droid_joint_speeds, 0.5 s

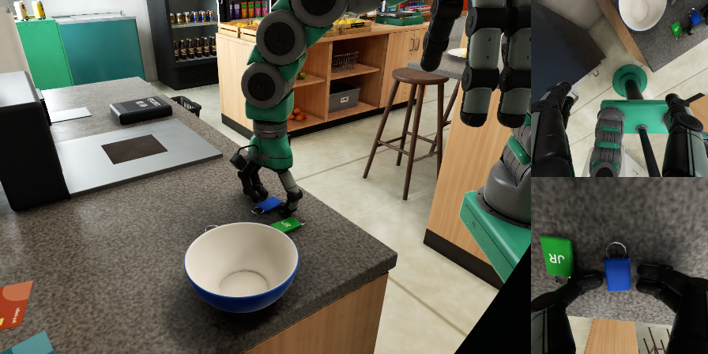R joints 12 7 -23 23 47 22 28, 572 -139 1, 0 0 -100, 73 -68 0, 42, tips 0 -30 130, 12 29 131, -12 29 131. L joints -9 -1 0 19 0 35 96, 406 158 320, 0 0 -100, -5 -100 0, 126, tips 0 75 145, 12 -74 147, -12 -74 147. Camera 542 475 397, 6 -88 -48, -100 -6 -1

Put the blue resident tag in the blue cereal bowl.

[0.00, 0.00, 0.00, 0.00, 0.00, 0.00, 0.00, 0.79, 0.000, 0.011, 0.001, 0.000, -0.018, -0.001, 0.000, -0.019, -0.001, 0.00, 0.00, 0.00, 0.00, 0.00, 0.00, 0.00, 0.00, 0.000, 0.000, 0.000, 0.000, 0.000, 0.000, 0.000, 0.000, 0.000]
